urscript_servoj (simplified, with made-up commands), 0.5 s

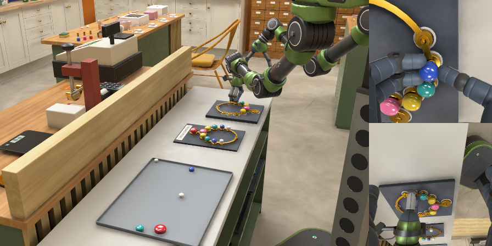R joints 9 41 77 35 -93 153, 700 -231 992, -14 22 -97, -84 -54 0, 126, tips 0 -75 146, 12 74 147, -12 74 147. L joints -22 39 61 26 -76 130, 667 -49 853, -3 9 -100, 34 -93 -10, 11, tips 0 15 129, 12 -13 130, -12 -14 131. Torso joints 595. Base. Camera -712 1380 1608, 72 -57 -41, -62 -79 0
right: servoj([0.1626, 0.7238, 1.3417, 0.6173, -1.6189, 2.6753])
right: rq_move(0)
right: set_thumb([0.000, -0.075, 0.146])
right: set_index([0.012, 0.074, 0.147])
right: set_middle([-0.012, 0.074, 0.147])
left: servoj([-0.3775, 0.6741, 1.0571, 0.4457, -1.3211, 2.2770])
left: rq_move(232)
left: set_thumb([0.000, 0.015, 0.129])
left: set_index([0.012, -0.013, 0.130])
left: set_middle([-0.012, -0.014, 0.131])
set_torso([0.595])
set_base([0.000, 0.000, 0.0000])

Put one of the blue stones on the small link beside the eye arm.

left: servoj([-0.3784, 0.6744, 1.0451, 0.4468, -1.3096, 2.2720])
left: rq_move(239)
left: set_thumb([0.000, 0.013, 0.128])
left: set_index([0.012, -0.012, 0.130])
left: set_middle([-0.012, -0.012, 0.130])
set_base([0.000, 0.000, -0.0003])
